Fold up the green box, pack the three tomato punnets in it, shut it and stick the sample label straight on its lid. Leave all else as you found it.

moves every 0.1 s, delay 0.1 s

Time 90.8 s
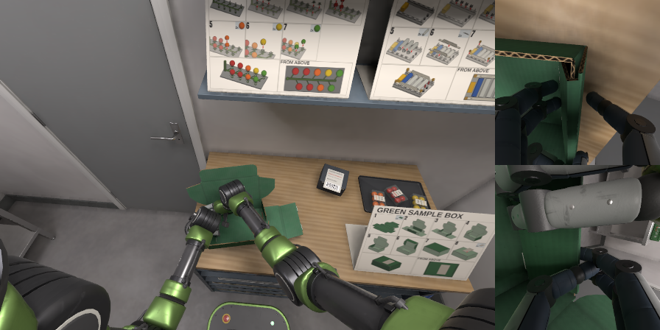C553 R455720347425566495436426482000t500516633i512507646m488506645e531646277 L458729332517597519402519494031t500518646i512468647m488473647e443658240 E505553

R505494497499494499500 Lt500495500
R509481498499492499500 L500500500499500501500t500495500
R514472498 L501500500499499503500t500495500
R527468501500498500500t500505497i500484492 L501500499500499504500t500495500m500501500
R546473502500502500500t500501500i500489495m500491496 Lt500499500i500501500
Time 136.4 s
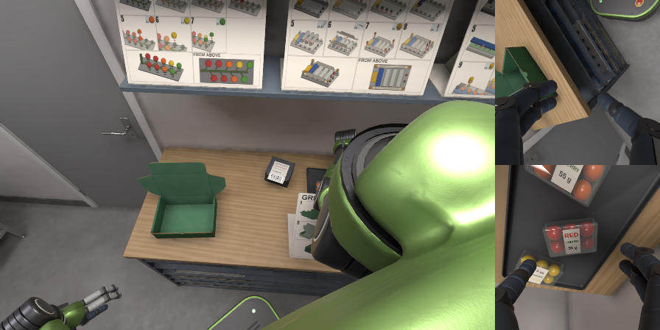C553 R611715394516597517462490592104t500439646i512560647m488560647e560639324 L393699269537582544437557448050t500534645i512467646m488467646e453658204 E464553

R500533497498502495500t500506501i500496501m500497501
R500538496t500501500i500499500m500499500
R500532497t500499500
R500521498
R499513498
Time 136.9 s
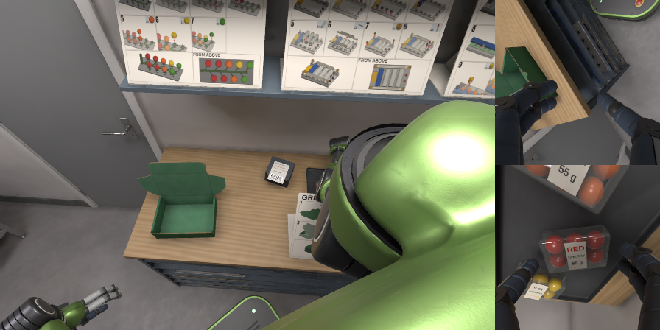C553 R612727393520597515464493593100t500441646i512558647m488559647e562634330 L393699269537582544437557448050t500534645i512467646m488467646e453658204 E464553

R499506498
hold
hold
Rt500503500i500497500m500497500
Rt500511500i500489500m500490500
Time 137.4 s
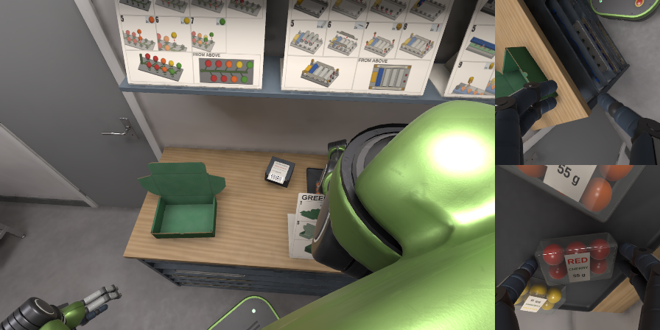C553 R611730393520597515464493593101t500440646i512559647m488559647e563631333 L393699268537582544437557448050t500534645i512467646m488467646e453658204 E464553

Rm500489500
Rt500502500i500501500m500501500
Rt500502500i500499500m500499500
Rt500505500i500496500m500496500
R500498498t500509500i500492500m500492500
R500495498m500494500
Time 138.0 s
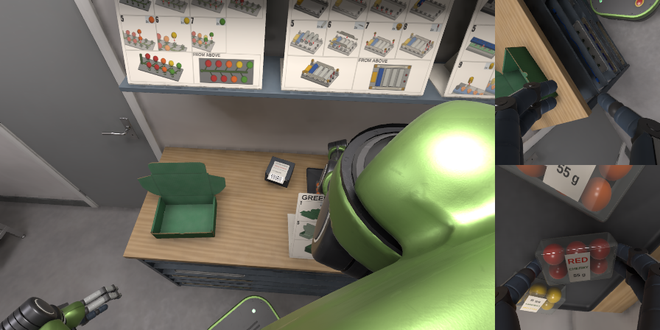C553 R611730393520597515464493593085t500449646i512551647m488551647e563631333 L393699268537582544437557448050t500534645i512467646m488467646e453658204 E464553

R500490499t500509500i500492500m500493500
R500484499m500492500
R499479498t500509500
R500473498
R499470498
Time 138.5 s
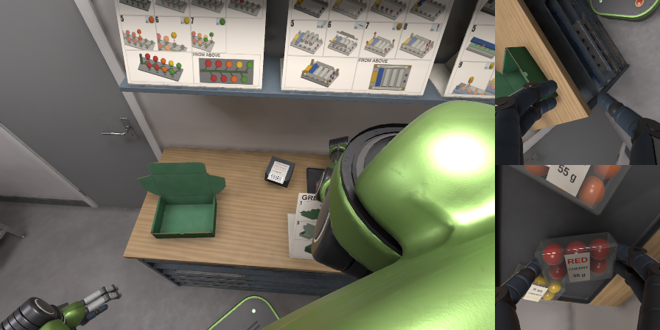C553 R611725393520597515464493593084t500450646i512551647m488551647e562635329 L393699268537582544437557448050t500534645i512467646m488467646e453658204 E464553

R500477498
hold
hold
R500498499
hold
hold
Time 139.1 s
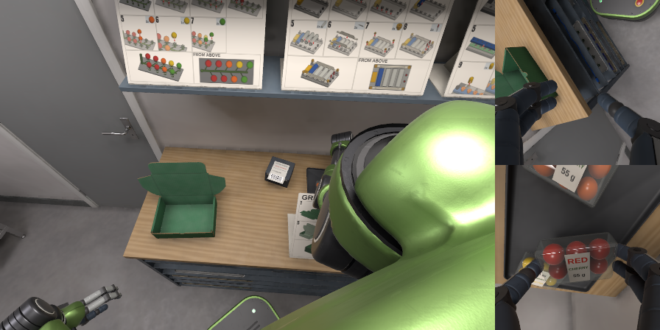C553 R612718393520597515464493593084t500450646i512551647m488551647e560638325 L393699268537582544437557448050t500534645i512467646m488467646e453658204 E464553

hold
hold
R499498498
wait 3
R481482497500498500500
R462467496500494500500
R443461493500483500500
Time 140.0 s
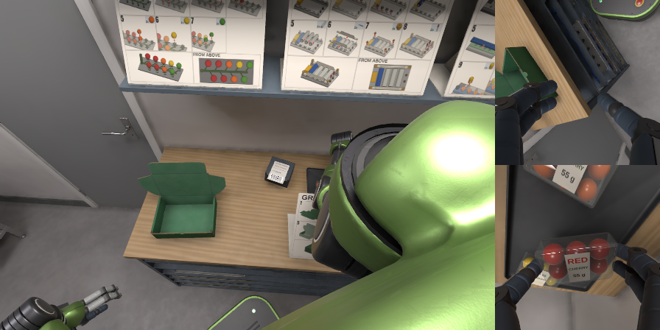C553 R610717393520597515463493593084t500450646i512551647m488551647e559639324 L393699268537582544437557448050t500534645i512467646m488467646e453658204 E464553

R434466489500474500500
R429473485500467500500
R428478483500464500500
R428482482500463500500
R428485481500463500500
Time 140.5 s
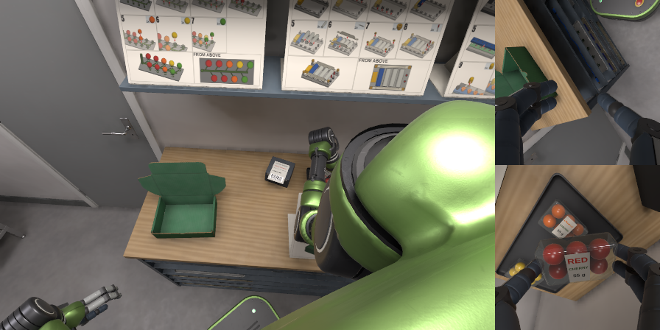C553 R587705390515597520437493577084t500450646i512551647m488551647e545651306 L393699269537582544437557448050t500534645i512467646m488467646e453658204 E464553

R428487479500463500500
R428489478500463501500
R428490477500462501500
R428491476500463501500
R428493475500463501500
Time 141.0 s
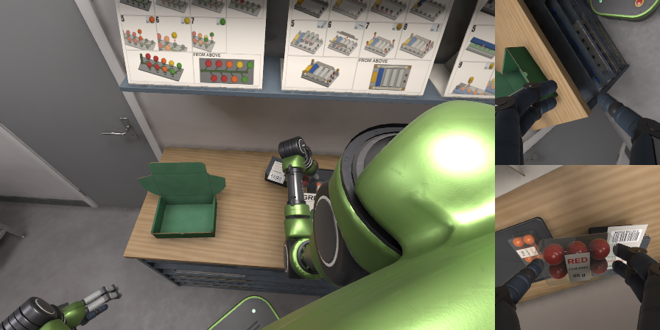C553 R552698381501597525404494528084t500450646i512550647m488551647e536657287 L393699269537582544437557448050t500534645i512467646m488467646e453658204 E464553

R429494475500463501500
R429496475500463501500
R429497475500463501500
R428498475500463501500
R428499476500463501500
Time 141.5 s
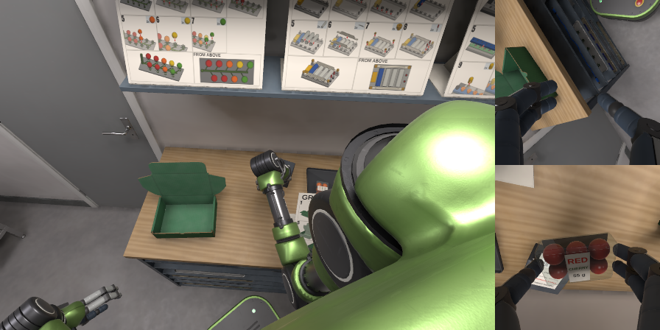C553 R524696372489597522402494479084t500450646i512550647m488551647e537658274 L393699269537582544437557448050t500534645i512467646m488467646e453658204 E464553

R428499477500463501500
R428500477500463501500
R428501478500463501500
R427502478500463501500
R426503480500463501500
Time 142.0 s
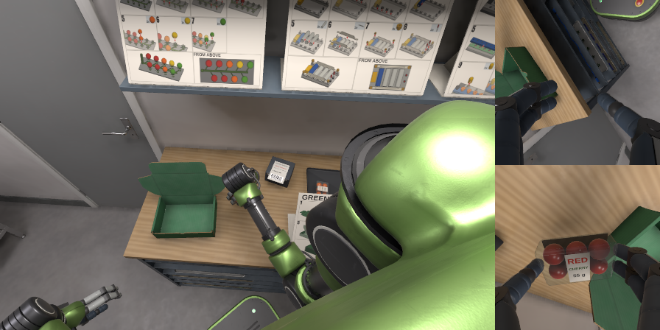C553 R490696361479597512432494427084t500450646i512550647m488551647e538658272 L393699269537582544437557448050t500534645i512467646m488467646e453658204 E464553

R425504481499463502500
R425505483499463502500
R425505485500464501500
R425507487500468501500
R424508488500474501500
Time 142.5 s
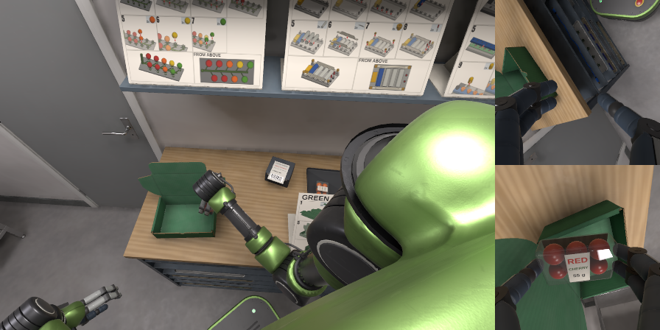C553 R458698353476597499479493402084t500450646i512550647m488551647e531658279 L393699269537582544437557448050t500534645i512467646m488467646e453658204 E464553

R424510491500483501500
R425512494
R427518498
R432525502
R453540503
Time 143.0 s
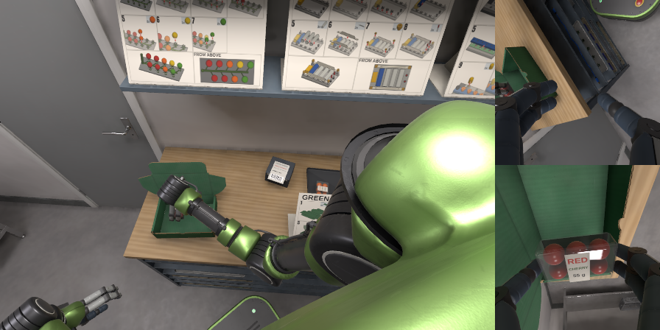C553 R427703349477597493504493400084t500450646i512550647m488551647e513653289 L393699269537582544437557448050t500534645i512467646m488467646e453658204 E464553

R476553502
R493557501
R500551500
R502538500
R502525500t500507500i500494500m500495500
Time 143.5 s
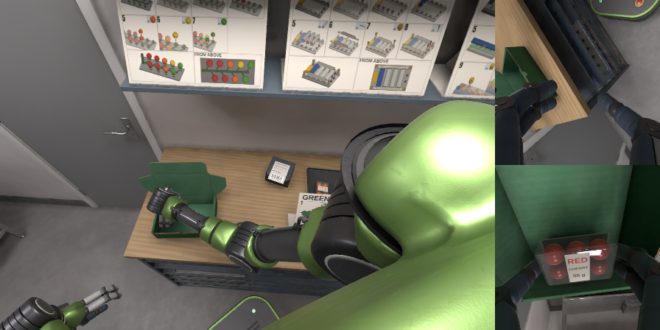C553 R414724350477597492504493400084t500450646i512550647m488551647e501648294 L393699268537582544437557448050t500534645i512467646m488467646e454658204 E464553

R501513501500500501500t500502500i500498500m500498500
Rt500499500i500501500m500501500
Rt500498500i500502500m500502500
Rt500497500i500504500m500503500
R502499499t500497500m500503500
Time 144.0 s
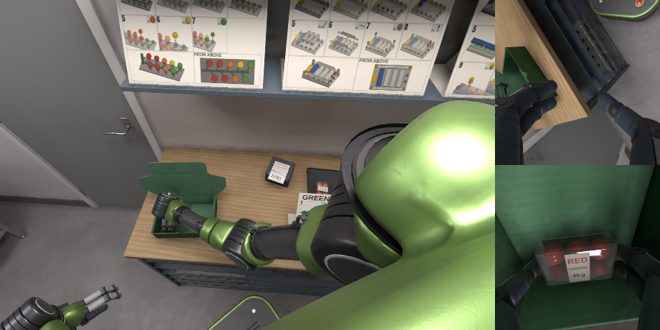C553 R414730350476597492504493400087t500448646i512552647m488552647e499647295 L393699269537581544437557448050t500534645i512467646m488467646e454658204 E464553

Rt500497500i500502500m500502500
hold
R501497500
R501484500t500499500
R501468500
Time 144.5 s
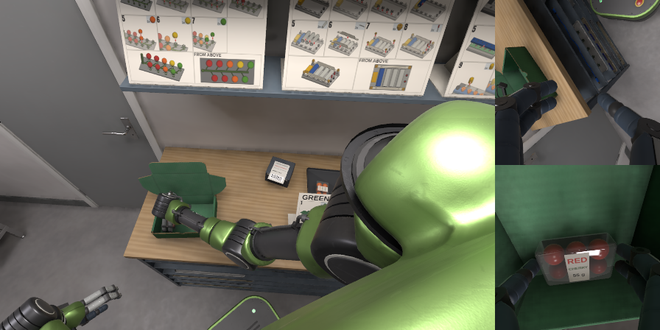C553 R415730350476597492504493400093t500445646i512555647m488554647e499647295 L393699269537581544437557448050t500534645i512467646m488467646e454658204 E464553

R501452499
R501446499
R501458499
hold
hold
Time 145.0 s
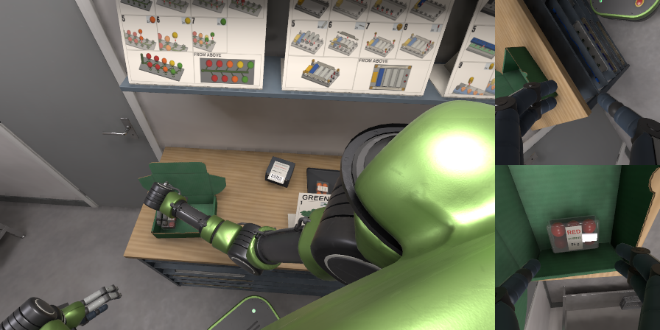C553 R414712350476597493504494400093t500444646i512555647m488554647e503649293 L393699269537581544437557448050t500534645i512467646m488467646e453658204 E464553

hold
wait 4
R502499500
hold
hold
R502499500
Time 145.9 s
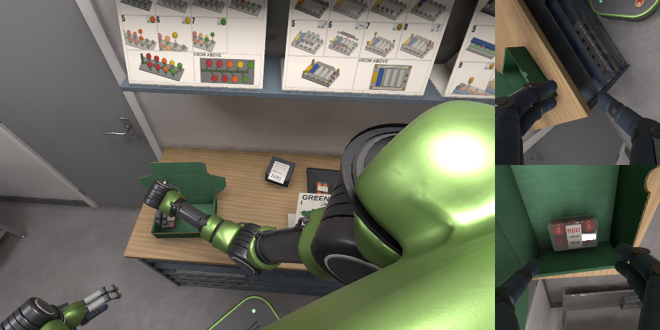C553 R415711350476597492504493400093t500444646i512555647m488554647e503649293 L393699269537581544437557448050t500534645i512467646m488467646e454658204 E464553

hold
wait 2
R524487498
R548477497
R570475498t500504500i500497500m500497500
R580481502t500499500i500501500m500501500
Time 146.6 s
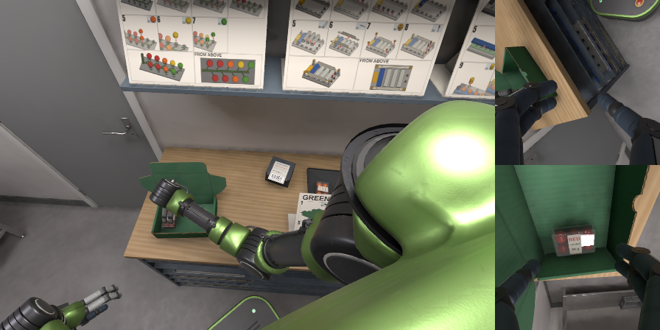C553 R424707350476597493504493400093t500444646i512555647m488554647e509652291 L393699268537581544437557448050t500534645i512467646m488467646e454658204 E464553

R584488506t500504500i500497500m500497500
R584493510500502500500t500501500i500499500m500499500
R583496513500507499500t500501500i500499500m500499500
R582497515500514498500t500501500
R581498516500520496500t500499500
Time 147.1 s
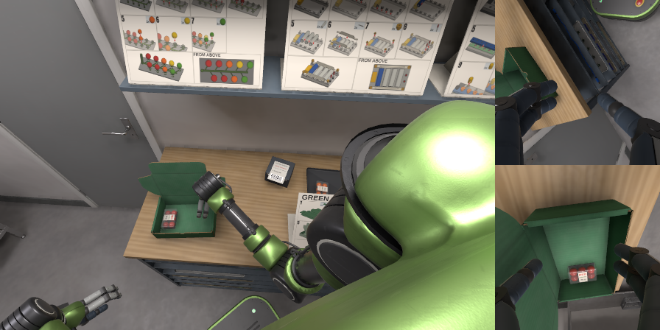C553 R458703354475597494499493400089t500447646i512553647m488553647e530658280 L393699269537581544437557448050t500534645i512467646m488467646e453658204 E464553

R582499516500524496500t500501500i500499500
R582499517500527496500t500500499
R582500518500527496500t500501500
R581500519499527495500m500499500
R581500519499527495500m500501500
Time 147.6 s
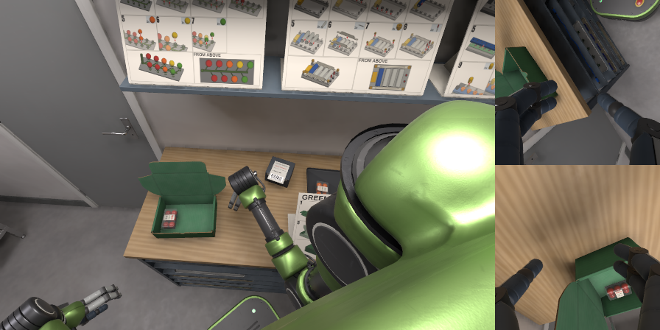C553 R489702361478598501468493405088t500447645i512552647m488553647e539658270 L393699269537581544437557448050t500534645i512467646m488467646e453658204 E464553

R581501519499527495500i500499500m500499500
R582501518499528496500i500500499m500501500
R582501518499528496500t500504500i500497500m500497500
R582501518498527496500t500501500i500498500
R582501517498527496500t500503500i500497500
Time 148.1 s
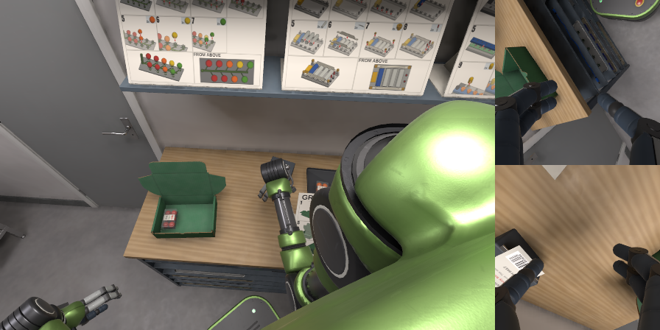C553 R524703369484599506434494425086t500448646i512551646m488552647e538658269 L393699269537581544437557448050t500534645i512467646m488467646e453658204 E464553

R582501517498527496500t500500499i500499500m500501500
R583502516497527496500t500499500m500499500
R583502515497527496500t500499500
R583502514497527496500
R583502512497528497500t500501500i500499500m500501500
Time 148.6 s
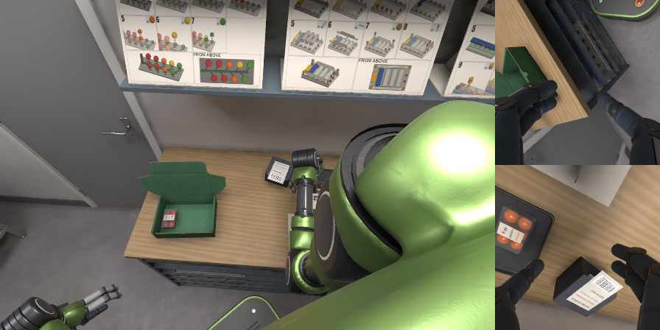C553 R562704377492599507408495460083t500449645i512549646m488550647e538658280 L393699269537582544437557448050t500534645i512467646m488467646e453658204 E464553

R584503511497527497500m500499500
R584504510497527498500m500500499
R584505508497527498500t500504500i500497500m500497500
R584506506497527498500t500502500i500499500m500498500
R584508505496527498500t500501500
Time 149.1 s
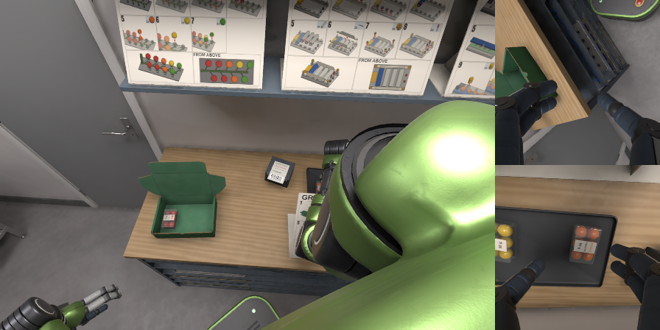C553 R597706382496600504400496499079t500452645i512548646m488548646e547654298 L393699269537582544437557448050t500534645i512467646m488467646e453658204 E464553

R583512503496526498500m500499500
R580519501497520498500
R572524498499513499500
R550519497500507499500
hold
